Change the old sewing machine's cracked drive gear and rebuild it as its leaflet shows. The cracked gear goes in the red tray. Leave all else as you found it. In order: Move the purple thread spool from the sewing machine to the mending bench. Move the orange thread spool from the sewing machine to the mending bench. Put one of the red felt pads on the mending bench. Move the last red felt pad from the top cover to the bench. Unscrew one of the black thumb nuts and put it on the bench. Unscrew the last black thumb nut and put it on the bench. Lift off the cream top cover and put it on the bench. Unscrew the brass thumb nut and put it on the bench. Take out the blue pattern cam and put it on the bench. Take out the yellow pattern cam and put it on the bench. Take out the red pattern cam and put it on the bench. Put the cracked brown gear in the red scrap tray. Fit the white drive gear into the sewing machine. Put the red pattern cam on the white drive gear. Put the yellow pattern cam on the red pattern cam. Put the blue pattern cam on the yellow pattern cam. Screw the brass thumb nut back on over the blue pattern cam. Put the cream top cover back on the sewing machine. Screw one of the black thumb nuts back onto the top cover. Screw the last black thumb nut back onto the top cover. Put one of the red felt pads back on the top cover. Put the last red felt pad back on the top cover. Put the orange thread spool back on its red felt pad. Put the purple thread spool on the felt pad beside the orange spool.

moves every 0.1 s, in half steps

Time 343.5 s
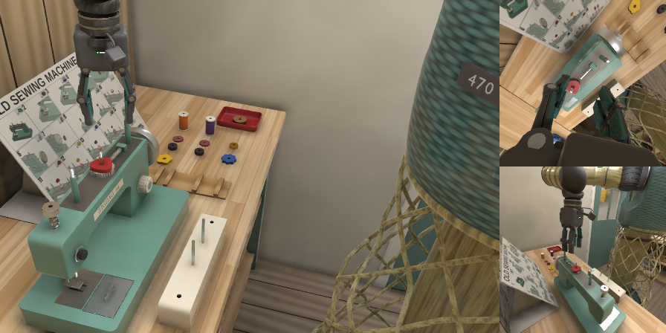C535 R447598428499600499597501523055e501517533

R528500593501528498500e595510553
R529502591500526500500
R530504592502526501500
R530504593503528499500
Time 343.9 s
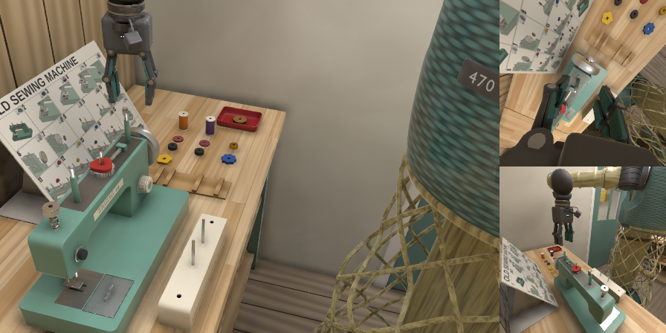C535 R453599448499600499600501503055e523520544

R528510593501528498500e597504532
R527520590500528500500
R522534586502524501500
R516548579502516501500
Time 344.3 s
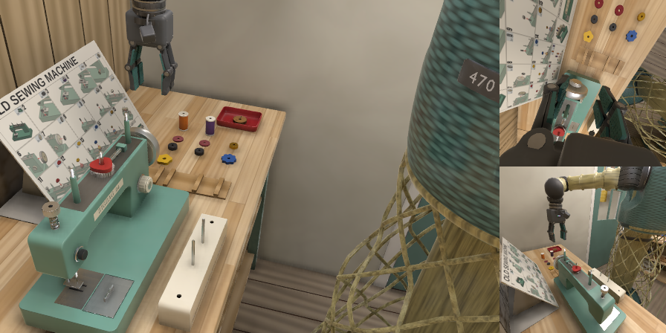C535 R458603469499600499598501482055e544521550

R510564568501508498500
R503574557
R500580549
R499584545
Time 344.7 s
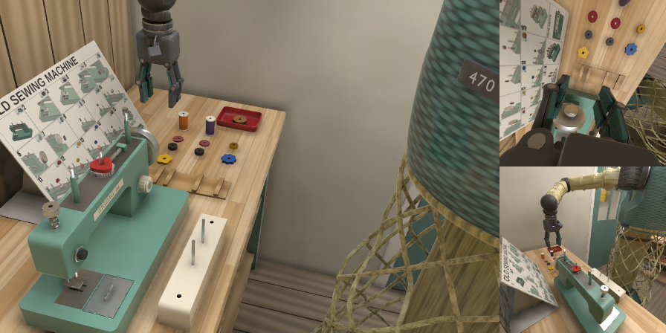C535 R459620483501600499598499478055e549521552

R500586543501500503500
R499586540
R498580533e472494495
R499570523
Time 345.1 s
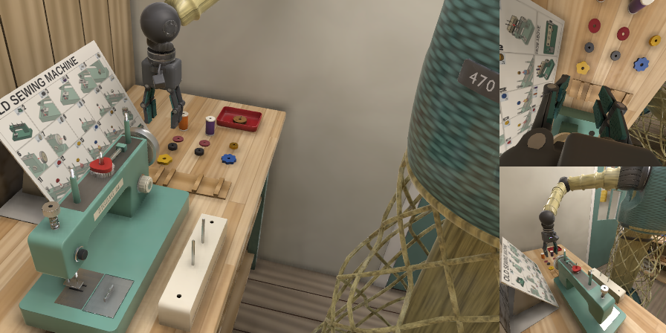C535 R459639492500600500598500478055e545521551

R500562515
R498554510
R500550506
R499550502
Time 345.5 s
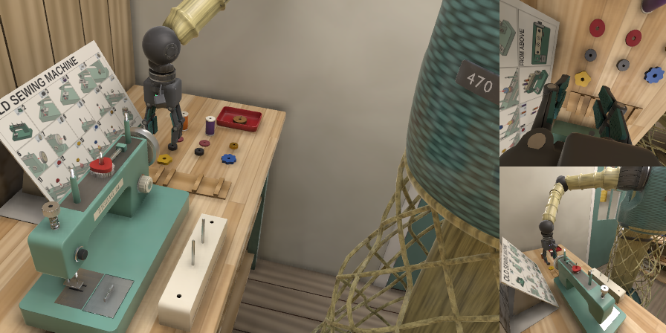C535 R458652495500600500598500478055e537521549

R501550498
R501548496
R503540497
R501528496
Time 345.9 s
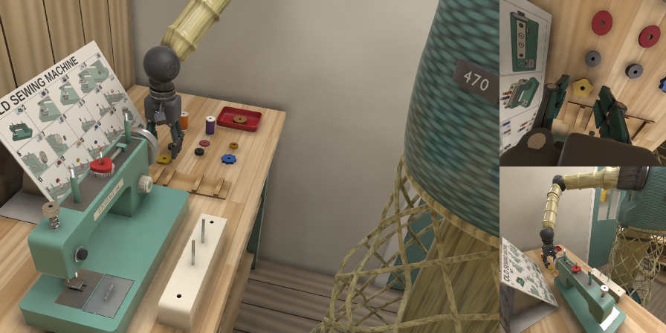C535 R458664495500600500598500478055e529522546

R501514496
hold
hold
hold
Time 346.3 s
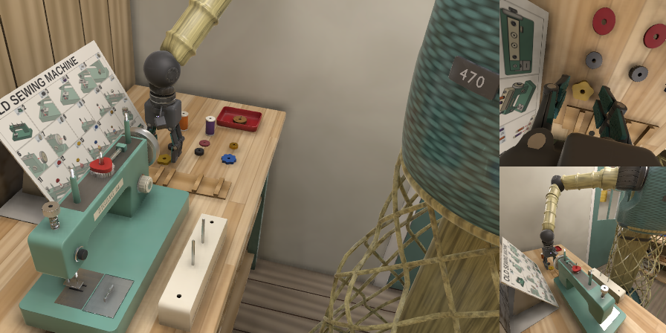C535 R458666495499600500598500478055e527522546

hold
hold
R502500494
R505500493
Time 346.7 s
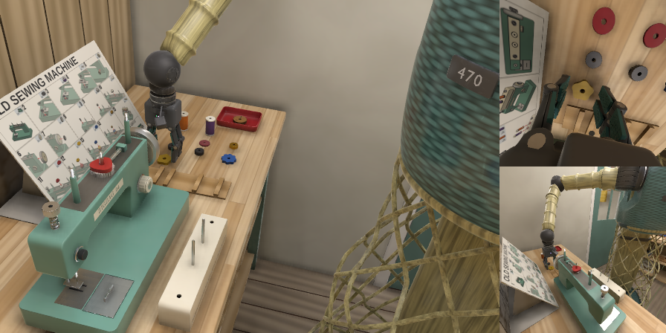C535 R458665495499600500598501478055e527522546

R504500495
hold
hold
R501504498
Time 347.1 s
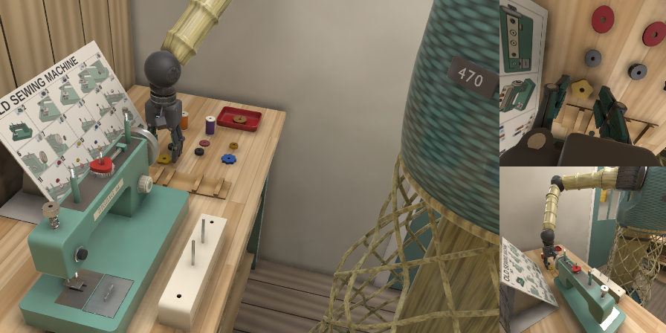C535 R458665495499600500598501478055e527522546

R501510498
R501512498
R500512500
R498512499
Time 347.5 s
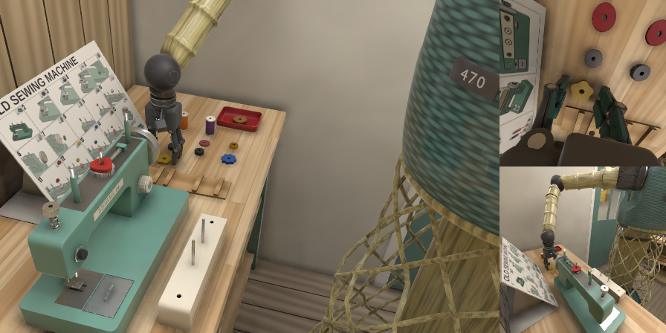C535 R458667495499600500598501478055e525522545

R499512497
hold
R502504501
hold
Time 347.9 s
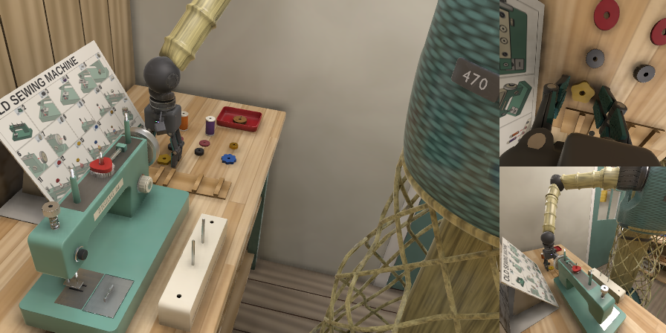C535 R458669494499600500598501478055e523522544

R502500501501500498476
hold
R500500500500500500500
hold
